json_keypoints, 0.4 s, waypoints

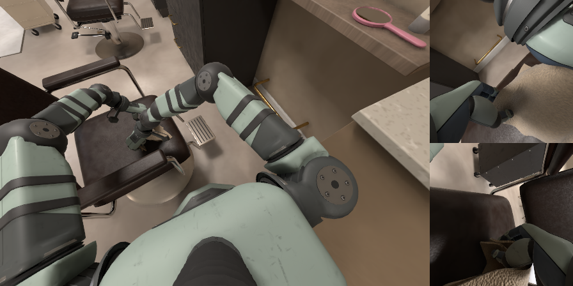R 502 165 36, 36 14 -92, -34 94 0, 3, tips 14 34 103, 19 50 106, 3 51 105, -11 45 102. L 602 113 58, -9 17 -98, -9 98 18, 9, tips 13 -28 104, 19 -50 105, 4 -49 104, -11 -47 103. Camera 110 -25 632, 39 -19 -90, -43 -90 0
{"right": {"points": [459.2, 149.0, 146.3, 506.4, 154.3, 35.5, 498.4, 176.1, 35.6], "thumb": [13.6, 34.3, 103.2], "index": [18.6, 49.7, 105.5], "middle": [3.3, 50.6, 104.6], "ring": [-10.9, 45.5, 102.3]}, "left": {"points": [613.6, 92.0, 175.7, 601.0, 126.9, 60.7, 603.6, 98.4, 55.5], "thumb": [13.3, -28.1, 104.1], "index": [19.0, -50.2, 105.4], "middle": [4.1, -49.3, 104.3], "ring": [-11.2, -46.7, 102.8]}}

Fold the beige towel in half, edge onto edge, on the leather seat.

{"right": {"points": [460.4, 191.5, 146.4, 507.1, 198.4, 35.7, 500.2, 217.2, 35.8], "thumb": [14.5, 47.3, 98.1], "index": [17.5, 39.2, 101.6], "middle": [3.5, 47.0, 103.2], "ring": [-10.8, 45.4, 101.7]}, "left": {"points": [614.9, 134.3, 174.1, 602.5, 165.1, 58.3, 604.3, 145.1, 54.6], "thumb": [14.7, -49.1, 95.7], "index": [17.2, -37.4, 100.6], "middle": [4.1, -45.4, 102.7], "ring": [-10.5, -45.1, 102.1]}}
